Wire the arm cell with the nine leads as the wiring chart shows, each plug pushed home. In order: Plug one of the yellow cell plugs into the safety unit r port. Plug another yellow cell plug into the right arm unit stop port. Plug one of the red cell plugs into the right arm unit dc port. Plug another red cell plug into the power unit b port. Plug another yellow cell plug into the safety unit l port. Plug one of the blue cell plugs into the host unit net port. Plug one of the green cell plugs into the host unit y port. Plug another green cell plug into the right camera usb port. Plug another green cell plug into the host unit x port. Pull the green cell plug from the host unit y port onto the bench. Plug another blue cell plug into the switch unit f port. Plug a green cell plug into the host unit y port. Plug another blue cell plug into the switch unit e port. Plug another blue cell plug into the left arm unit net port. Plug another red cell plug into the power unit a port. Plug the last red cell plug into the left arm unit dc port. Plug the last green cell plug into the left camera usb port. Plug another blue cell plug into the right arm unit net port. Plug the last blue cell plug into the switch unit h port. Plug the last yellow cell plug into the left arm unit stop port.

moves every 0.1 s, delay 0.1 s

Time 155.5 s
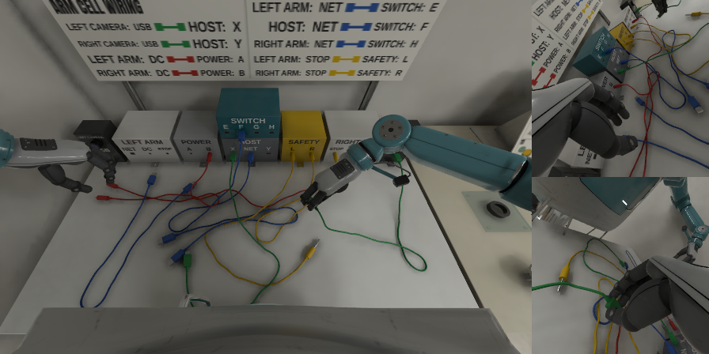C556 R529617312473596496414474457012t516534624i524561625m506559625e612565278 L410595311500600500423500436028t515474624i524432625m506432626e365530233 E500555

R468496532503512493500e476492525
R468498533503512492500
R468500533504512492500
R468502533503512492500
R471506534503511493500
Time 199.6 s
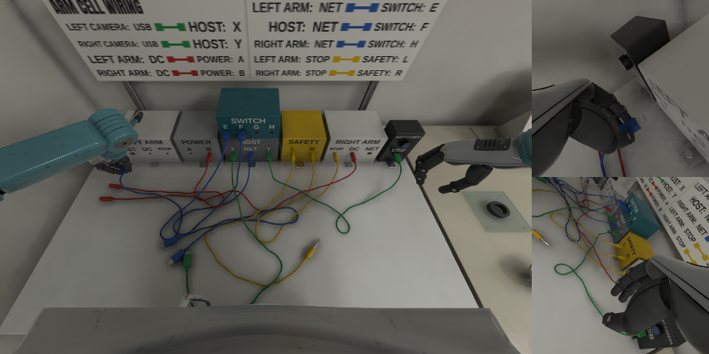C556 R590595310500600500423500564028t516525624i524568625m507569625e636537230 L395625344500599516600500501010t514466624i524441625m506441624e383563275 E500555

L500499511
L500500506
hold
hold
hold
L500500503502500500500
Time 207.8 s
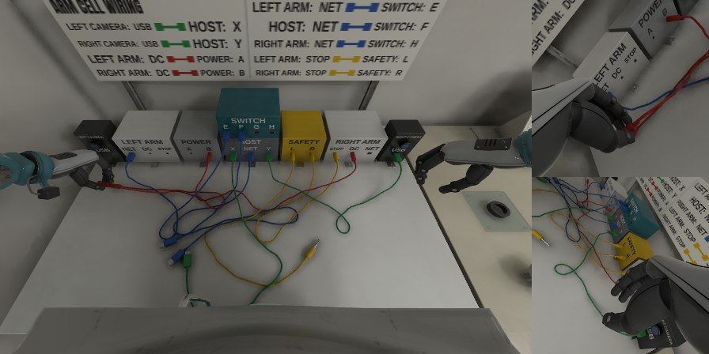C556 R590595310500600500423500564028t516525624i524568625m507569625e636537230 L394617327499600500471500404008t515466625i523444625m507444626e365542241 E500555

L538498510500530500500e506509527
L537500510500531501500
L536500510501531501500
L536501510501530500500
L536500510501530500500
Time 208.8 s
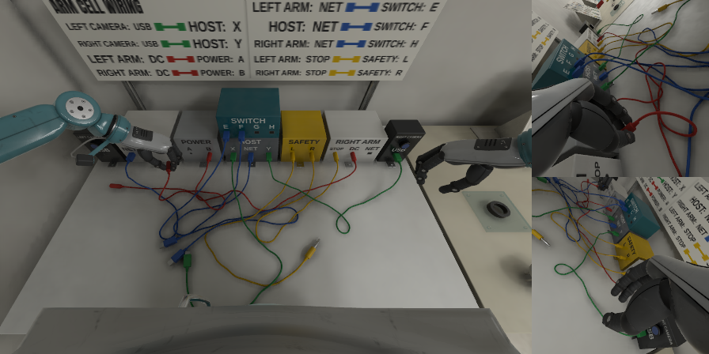C556 R590595310500600500423500564028t516525624i524568625m507569625e636537230 L435617340499600504401500484008t515466625i523444625m507444626e380556274 E500555

L514519521501511500500
L506516516
L501510509
L500504503500500501500
hold
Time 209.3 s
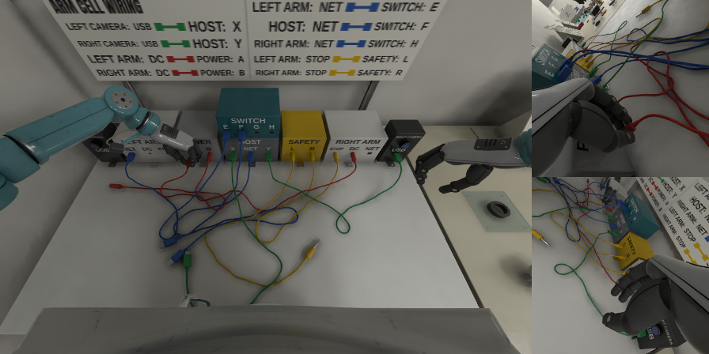C556 R590595310500600500423500564028t516525624i524568625m507569625e636537230 L442625349501600505400501503008t514466625i523444625m507444626e394562286 E500555

Lm498513493
L499499500
L499498502500499500500
L499497505500498500500
L499498506
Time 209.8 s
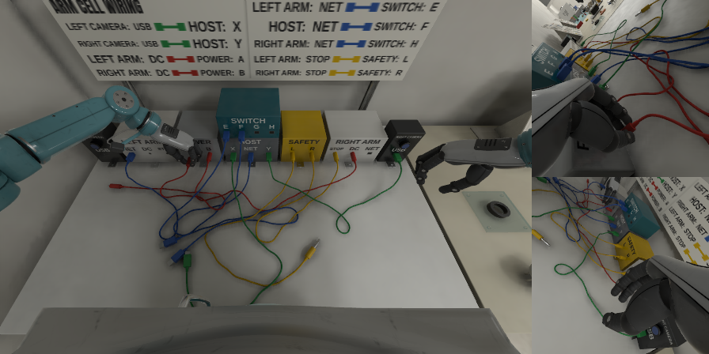C556 R590595310500600500423500564028t516525624i524568625m507569625e636537230 L442625350500600505400500502008t514467625i523444625m506444625e394562287 E500555

L499499506
L500500506
L501500506
hold
hold
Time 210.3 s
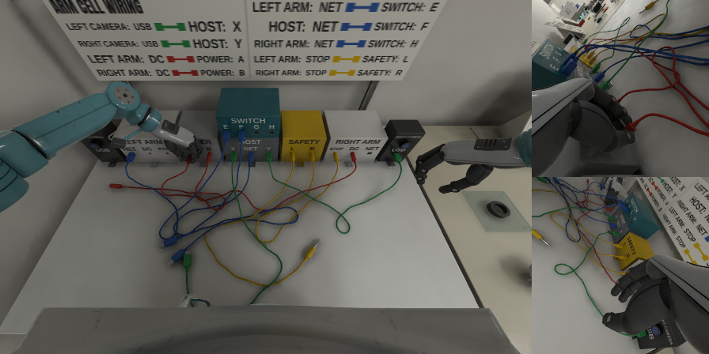C556 R590595310500600500423500564028t516525624i524568625m507569625e636537230 L442625352500600504400500501008t515466625i523444625m506444625e397562289 E500555

Lt502477492i499512496
hold
Lt502473490i498513495m500514493
L499499503t502470487i496514494m499516491
Lt502476491i497510496m499512494
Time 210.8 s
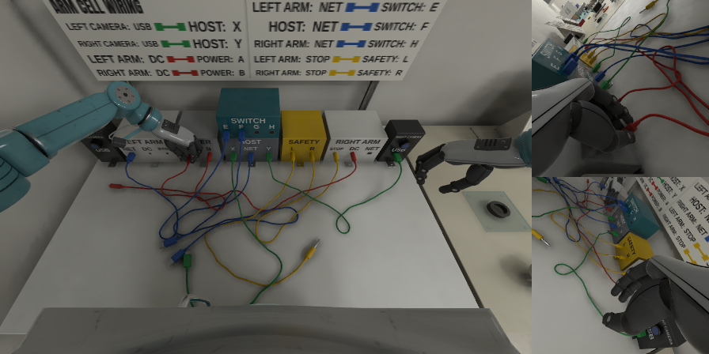C556 R590595310500600500423500564028t516525624i524568625m507569625e636537230 L442625353500600505400500501007t515467625i525444626m506444625e397562289 E500555

L500500501t500492498i499503499m497505498
L500500499t500501500i501499500m496500500
L500501500t500501500i500498500m499499500
L499503500501499500500t500502500i500498500m499498500
L499505500t500502500i500497500m500497500
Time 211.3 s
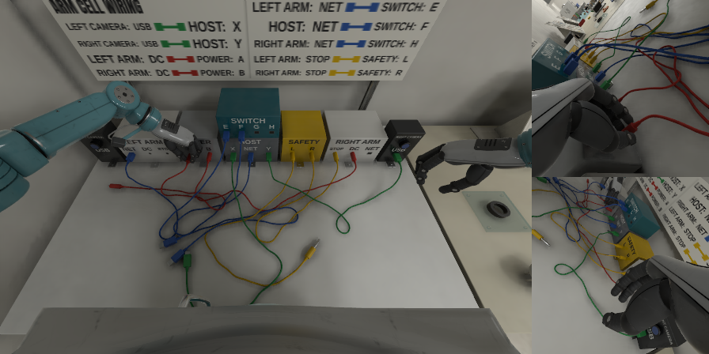C556 R590595310500600500423500564028t516525624i524568625m507569625e636537230 L442624353500600505400500501011t515469625i525443626m506443626e397562289 E500555

L498505500t500496499i499504500m500501499
Li499506500m501501499
Lt500496499
L500499502t500492498i499503498m500503499
L500498503t502480494i497508496m499508496
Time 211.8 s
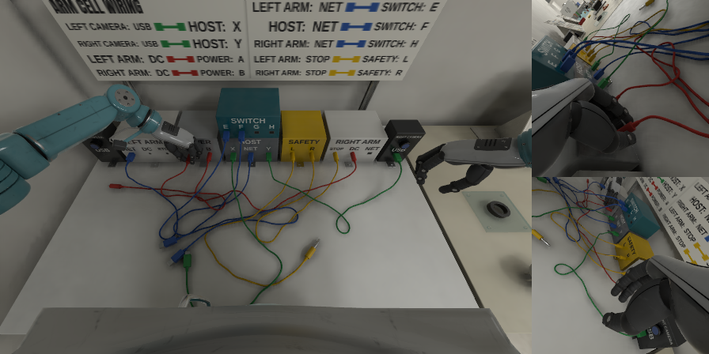C556 R590595310500600500423500564028t516525624i524568625m507569625e636537230 L441626353500600506400500500011t515469625i525444627m507441625e396563288 E500555

Lt503470488i496512494m499513494e500495502
Lt503469487i496515494m499514493
Li497516493m499515493
hold
L500498502t503469486i497518492m498516492
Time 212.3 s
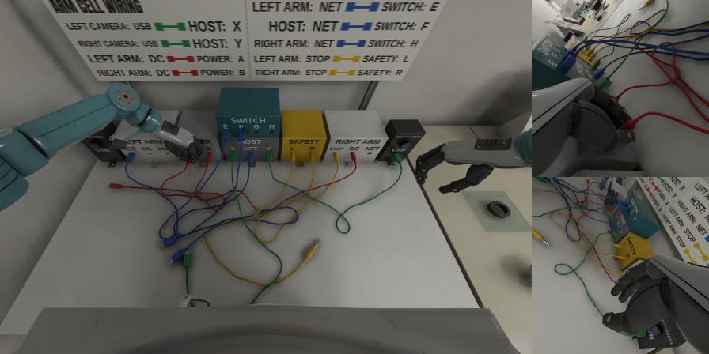C556 R590595310500600500423500564028t516525624i524568625m507569625e636537230 L441626353500600505400500500007t516465624i524444626m507442625e397561289 E500555

L501498505t503467484
L501498508500501500500m499516491
L501498510500502500500
L500498511501502500500
L500498509502503500500
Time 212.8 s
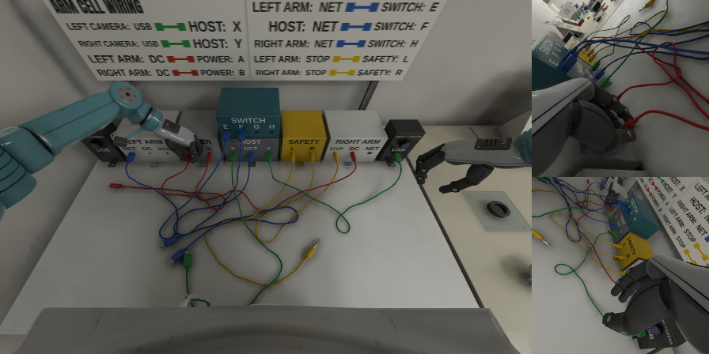C555 R590594310500600500423500564028t516525624i524568625m507569625e636537231 L442626355500600504400500502007t518465624i526444626m504443625e399562291 E500555

L500498507502504500500
L500498507501503500500
hold
Lt499468485i494519492
hold
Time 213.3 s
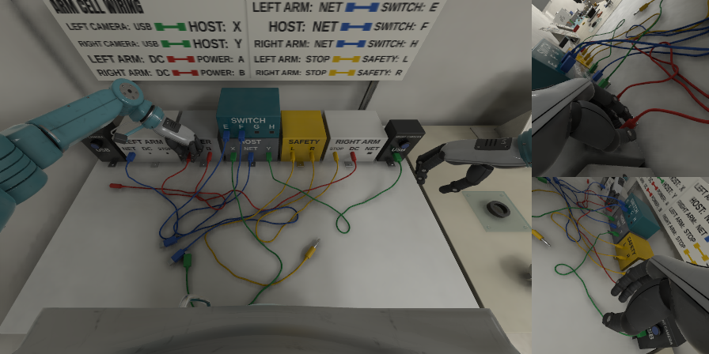C555 R590595310500600500423500564028t516525624i524568625m507569625e636537231 L441626355500600504400500508007t518465624i526443626m505443625e402562293 E500555

L500498505
L500499501
L499499496
L499499496
L499499497t499475489i494514494m501512494
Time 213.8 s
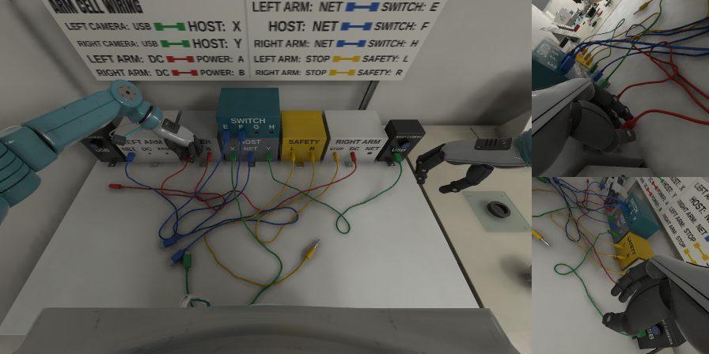C556 R590595310500600500423500564028t516525624i524568625m507569625e636537230 L441626354500600506400500507007t516465624i527444626m504443625e400561291 E500555

Lt500491497i498504498m501504498
L500497499t501501500i501499500m499500500
L500488496t502501500i502498500m499499500
L500478490500499500500t502502500i501498500m499499500
L500470479500493500500t501502500i500499500m500498500
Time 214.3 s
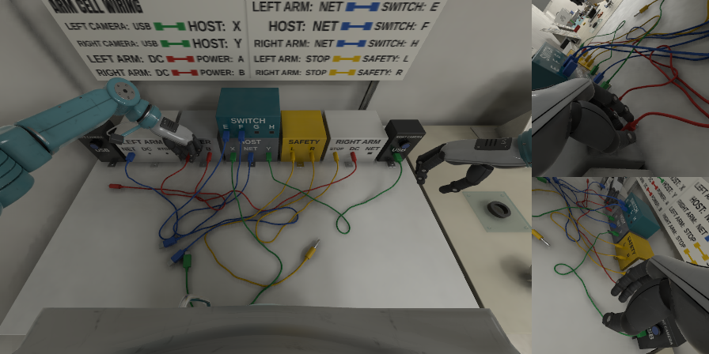C556 R590595310500600500423500564028t516525624i524568625m507569625e636537230 L441622353500600506400500507011t517467624i527442626m505441625e398561290 E500555

L498469469500486500500t500505500i499492500m500494500
L487477467500478499500t499507500i499490500m501491500
L475488470500472499500t498506500i498492499e460483455
L465496480499470499500i498496500m501496500
L461499491499469499500m501499500
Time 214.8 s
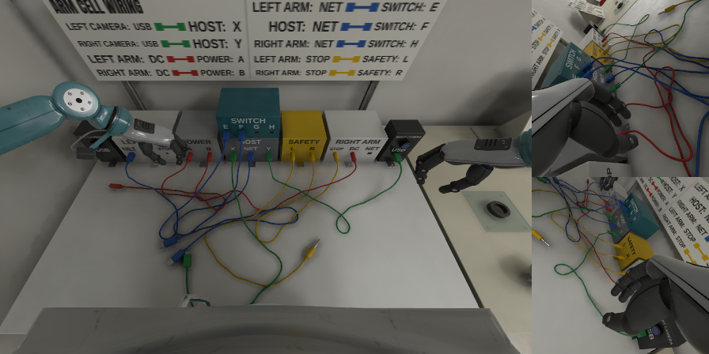C556 R590595310500600500423500564028t516525624i524568625m507569625e636537230 L434611339498600506404499471027t516474624i525433625m505432625e378553273 E500555

L460501498500469499500
L461501501500469499500
L461502501500469500500
L461504501500469500500
L459506500500469500500
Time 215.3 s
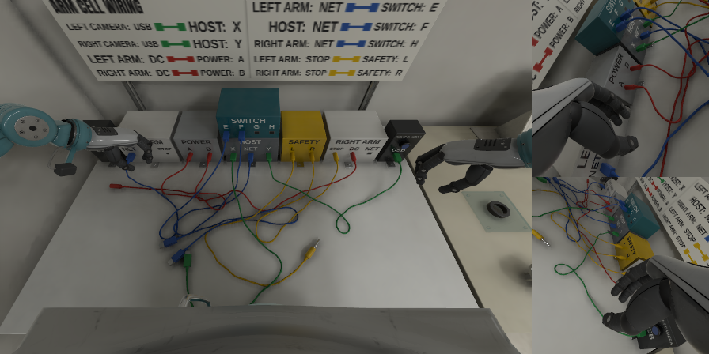C556 R590595310500600500423500564028t516525624i524568625m507569625e636537230 L412612338496600504436500424028t515475624i524432626m506432625e369548256 E500555

L458508499500470500500
L460511496500472500500
L464513493500476500500
L470512492500482500500
L477511493500487500500
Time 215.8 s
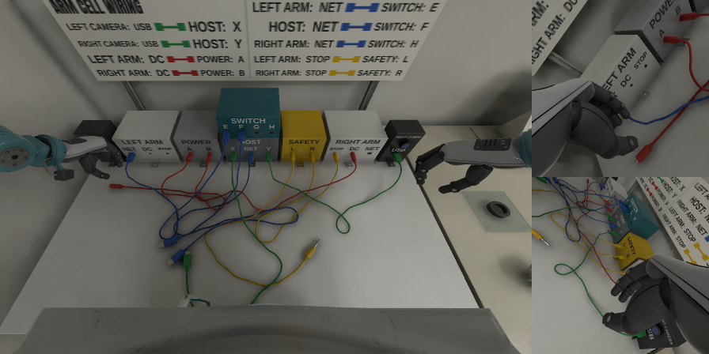C556 R590595310500600500423500564028t516525624i524568625m507569625e636537230 L392617336495600501480500402028t515475624i524432626m506432625e366545248 E500555

L488507495500493500500
hold
L500500500
hold
L500503500t500499500i499502500
L499516501499499498500t500495499i499504499m500502499
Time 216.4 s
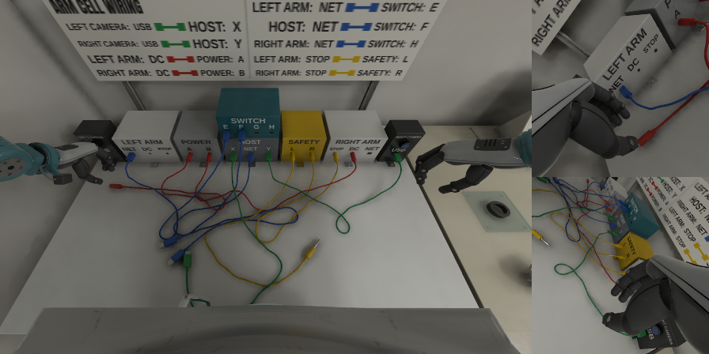C556 R590595310500600500423500564028t516525624i524568625m507569625e636537230 L387620334495600501489500401028t515475624i524432626m506432625e366545245 E500555

L499530502499499495500t500498500i500501500m500501500
L499531502m500501500
L499525500i500499500
L500518499
L500513499t500498500i500504500m500502500
